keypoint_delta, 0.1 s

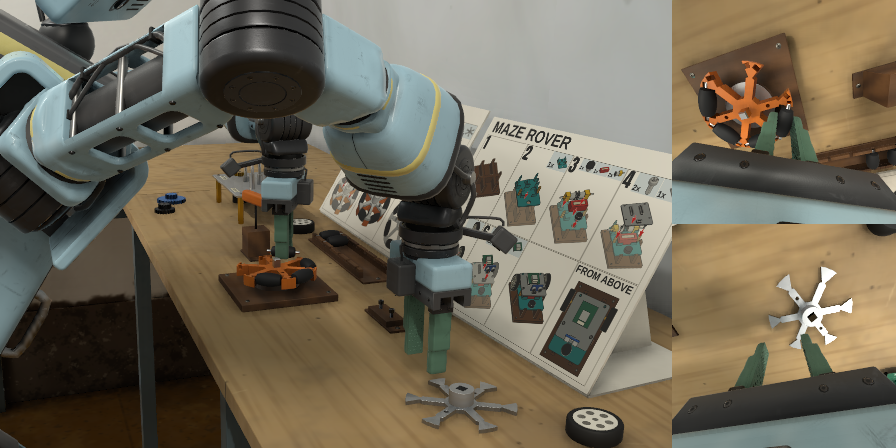R 108 380 866, 0 100 0, 36 0 -93, 46. L -77 376 1257, 0 100 0, 15 0 99, 20. Base. Camera 430, 0 26 97, 100 -2 0

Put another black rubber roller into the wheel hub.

R500500500500500500500500500 L500503501499500495501500505 B500500500
